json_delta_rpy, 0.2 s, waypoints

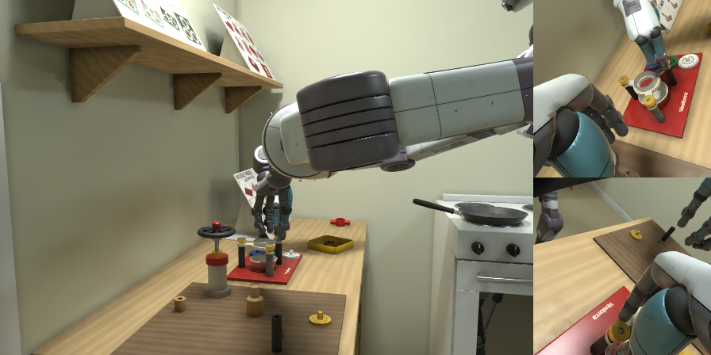R 755 -197 116, -1 -3 -100, -51 86 -2, 17, tips 21 31 154, 23 83 155, 9 54 93. L 677 48 189, 0 0 -100, -80 60 0, 49, tips 21 -23 153, 30 -93 155, 6 -93 154. Base. Camera 281 1089 457, 37 -92 -12, -93 -37 -1

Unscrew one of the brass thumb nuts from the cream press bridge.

{"right": {"position": {"x": 0.0, "y": 0.1, "z": -0.7}, "rotation": {"roll": 0.2, "pitch": 0.1, "yaw": -0.7}, "grip": 0.09, "thumb": {"thumb_x": 0.0, "thumb_y": 5.0, "thumb_z": 0.0}, "index": {"index_x": 1.0, "index_y": -5.0, "index_z": 0.0}, "middle": {"middle_x": -0.1, "middle_y": 0.4, "middle_z": -0.5}}, "left": {"position": {"x": -0.6, "y": 0.9, "z": -0.5}, "thumb": {"thumb_x": 0.1, "thumb_y": -0.4, "thumb_z": 0.0}, "index": {"index_x": -0.1, "index_y": 0.8, "index_z": 0.0}, "middle": {"middle_x": 0.0, "middle_y": 0.8, "middle_z": -0.1}}, "base": {"forward": -0.1, "left": -0.1, "turn_left": 0.0}}
